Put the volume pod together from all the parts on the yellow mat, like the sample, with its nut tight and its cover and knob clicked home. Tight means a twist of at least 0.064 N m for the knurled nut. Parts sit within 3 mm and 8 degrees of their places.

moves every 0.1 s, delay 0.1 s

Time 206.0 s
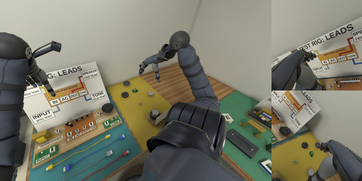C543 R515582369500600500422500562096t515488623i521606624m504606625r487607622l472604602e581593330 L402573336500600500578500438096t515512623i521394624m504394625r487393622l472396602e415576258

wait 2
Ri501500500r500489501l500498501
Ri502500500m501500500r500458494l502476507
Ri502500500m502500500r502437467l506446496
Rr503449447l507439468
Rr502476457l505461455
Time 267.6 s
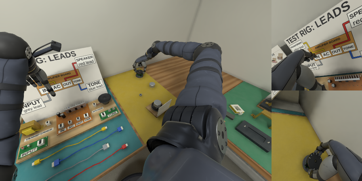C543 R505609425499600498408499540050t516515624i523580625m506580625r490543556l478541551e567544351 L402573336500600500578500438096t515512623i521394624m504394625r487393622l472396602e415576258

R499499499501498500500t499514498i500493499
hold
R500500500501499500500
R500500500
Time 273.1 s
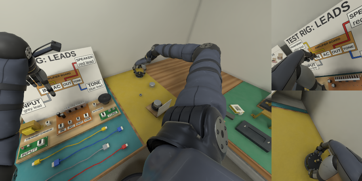C543 R505614425500600502408499538050t516515624i523580626m506580625r490543556l478541551e567545352 L402573336500600500578500438096t515512623i521394624m504394625r487393622l472396602e415576258

hold
R500501499
R500501499
hold
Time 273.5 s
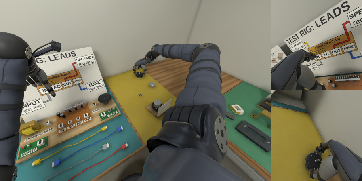C543 R505615425500600502408499538050t515515624i523580626m506580625r490543556l478541551e567545352 L402573336500600500578500438096t515512623i521394624m504394625r487393622l472396602e415576258

R500502500
hold
R500500500
hold
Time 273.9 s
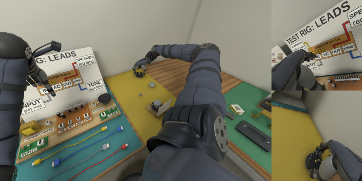C543 R505615425500600502408499538050t515515624i523580626m506580625r490543556l478541551e567545352 L402573336500600500578500438096t515512623i521394624m504394625r487393622l472396602e415576259

hold
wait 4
R501501499t501519497i499491499m500490498
R501502499t501520497
R501503499m500489498
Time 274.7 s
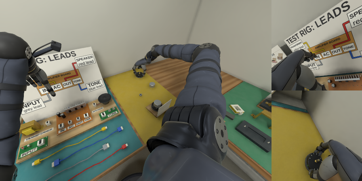C543 R505615425500600502408499538049t515515624i523580626m506580625r490543556l478541551e567546352 L402573336500600500578500438096t515512623i521394624m504394625r487393622l472396602e415576258

R501504500
hold
R501504500
Rt501518497
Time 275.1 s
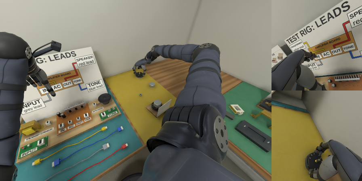C543 R505615425500600502408499538049t515516624i523579625m506580625r490543556l478541551e567546352 L402573336500600500578500438096t515512623i521394624m504394625r487393622l472396602e415576259

hold
R501505499
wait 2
R501501500
R501502500t501517498i499492499m500490498
hold
R501502499
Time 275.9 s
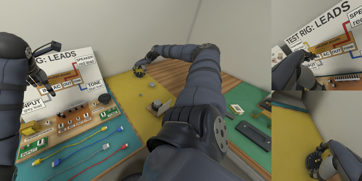C543 R505615425500600502408499538049t515515624i523579625m506580625r490543556l478541551e567546352 L402573336500600500578500438096t515512623i521394624m504394625r487393622l472396602e415576259

R501501499
R501501500
R501500500
R501499500
R501499500
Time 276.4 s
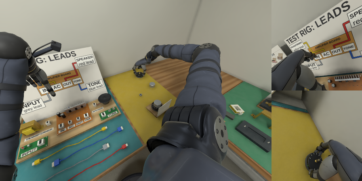C543 R505615425500600502408499538049t515516625i523580625m506581625r490543556l478541551e567546352 L402573336500600500578500438096t515512623i521394624m504394625r487393622l472396602e415576258

hold
Rt501516497m500491498
hold
Ri500492499
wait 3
R500498500
hold
R500497500
hold
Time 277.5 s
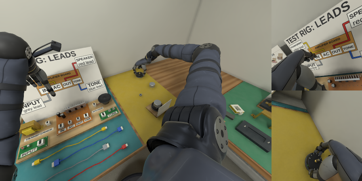C543 R505615425500600501408500538049t516516624i524579625m507581625r490543556l478541551e567546352 L402573336500600500578500438096t515512623i521394624m504394625r487393622l472396602e415576258

R500498499
hold
hold
hold
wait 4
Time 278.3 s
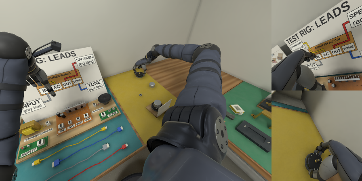C543 R505614424500600502408499538049t516516624i524579625m507581625r490543556l478541551e567546351 L402573336500600500578500438096t515512623i521394624m504394625r487393622l472396602e415576258

hold
R500499500
R500500500
hold
R500499499
R500500499
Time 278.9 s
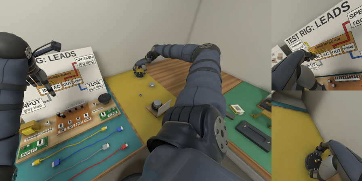C543 R505615425500600502408499538049t516515624i524579625m507581625r490543556l478541551e567546352 L402573336500600500578500438096t515512623i521394624m504394625r487393622l472396602e415576258

hold
R500500499
R500501499
R500502499
hold
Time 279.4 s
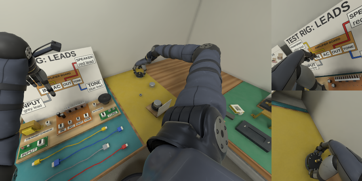C543 R505615425500600502408499538049t515515624i524579625m507580625r490543556l478541551e567546352 L402573336500600500578500438096t515512623i521394624m504394625r487393622l472396602e415576259

hold
Rt501509499i499496500m500495499
Rt501500500i500500501m500499500
Rt500499500i500502500m500502500
Rt500497500i500503500m500503500
Rt500497500i500504499m500504500
Rt500491500i500507500m500507500r500499502l500499502
Rt500491500i500508500m500507500r500498506l500498505
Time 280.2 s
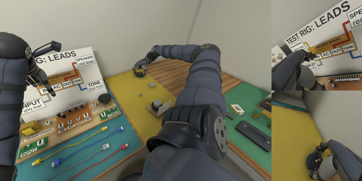C543 R505616424500600502408499538057t515512624i524583625m506585625r490543556l478541551e567546352 L402573336500600500578500438096t515512623i521394624m504394625r487393622l472396602e415576258

Rr500499504l500499504
Rr500499503
Rr500499505l501500502
hold
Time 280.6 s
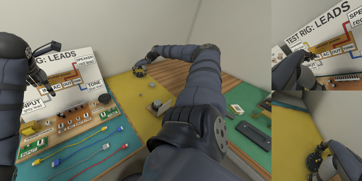C543 R505615424500600502408499538071t515504624i524590625m507590625r490541560l478540555e567546352 L402573336500600500578500438096t515512623i521394624m504394625r487393622l472396602e415576258

Rr500500504l500500502
Rl500500502
hold
hold
R500493499500501500500l500500501
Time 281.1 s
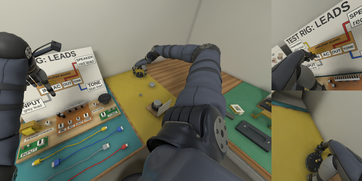C543 R505615424500600502408499538072t515503624i524590625m507591625r490540566l478540558e567546352 L402573336500600500578500438096t515512623i521394624m504394625r487393622l472396602e415576258

R499487499
R499482498500502500500
R499480498
R500478495500502500500
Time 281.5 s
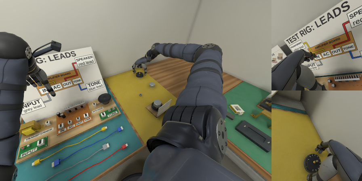C543 R505611424500600502408499540072t515503624i524590625m507591625r490540566l478540559e569546351 L402573336500600500578500438096t515512623i521394624m504394625r487393622l472396602e415576258

R501478490500502500500
R501480483499502500500
R501484476499502500500
R499489471500502500500l501499501
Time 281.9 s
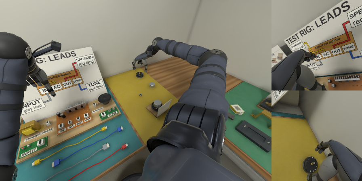C543 R505602420500600501409499542072t515503624i524590625m507591625r490540566l478540559e575552348 L402573336500600500578500438096t515512623i521394624m504394625r487393622l472396602e415576259

R499494469500503500500
R500497467499503499500
R499500466499503499500
R499502467
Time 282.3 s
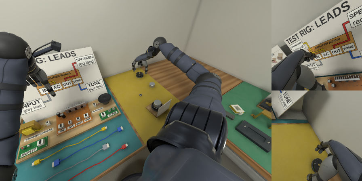C543 R505598407500600501411499546072t515503624i524590625m507591625r490540566l479539560e578574342 L402573336500600500578500438096t515512623i521394624m504394625r487393622l472396602e415576258

R500505468499502500500
R500506468499503500500e508518484
R499506467499503500500
R499507468499502500500
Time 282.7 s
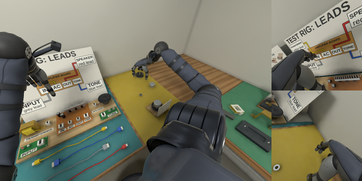C543 R505600393500600501413499550072t515503624i524590625m507591625r490540566l479539560e581585335 L402573336500600500578500438096t515512623i521394624m504394625r487393622l472396602e415576258

R499508470499502500500
R499509472499502499500
R499509474500502499500
R499509477500502500500
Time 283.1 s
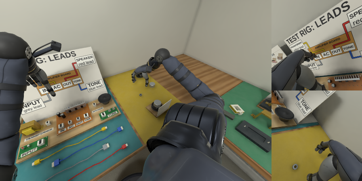C543 R504603380500600500415500553072t515503624i524590625m507591625r490540566l479539560e583592328 L402573336500600500578500438096t515512623i521394624m504394625r487393622l472396602e415576258

R500510481
R501511486499501500500
R501510490
R500506494500501500500
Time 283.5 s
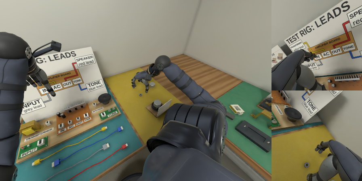C543 R504608372500600500416500555072t515503624i524590625m507591625r490540566l479539560e585597323 L402573336500600500578500438096t515512623i521394624m504394625r487393622l472396602e415576259

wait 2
R500500500
hold
Rt500498500i499502500m499494499
Rt500494500i496507500m498475491
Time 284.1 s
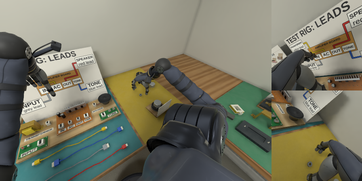C543 R504609370500600500417500556072t515503624i524590625m506591625r490540566l479539560e585598321 L402573336500600500578500438096t515512623i521394624m504394625r487393622l472396602e415576258

Rt500488500i494510500m499460473
Rt500487499i494510499m500463457
Ri495508498m503479465
Rt500496499
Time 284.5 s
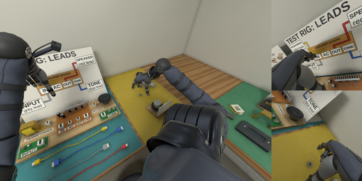C543 R504609370500600500417500556069t515490624i518602625m506547589r490540566l479539560e585598321 L402573336500600500578500438096t515512623i521394624m504394625r487393622l472396602e415576258

Rm500498493
Rm500499494
hold
hold
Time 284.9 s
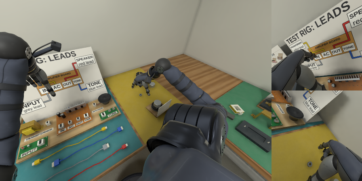C543 R504609370500600500417500556071t515488623i516605624m506543576r490540566l479539560e585598321 L402573336500600500578500438096t515512623i521394624m504394625r487393622l472396602e415576258

hold
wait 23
Re506490501
Re513479502
Re516473502
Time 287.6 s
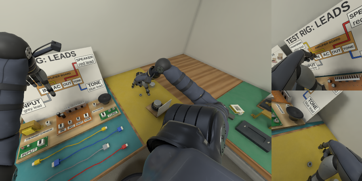C543 R504609370500600500417500556071t515488623i516606624m506543574r490540566l479539560e588593321 L402573336500600500578500438096t515512623i521394624m504394625r487393622l472396602e415576258

Re514473502
Re512473502
Re511474502
Re509475502
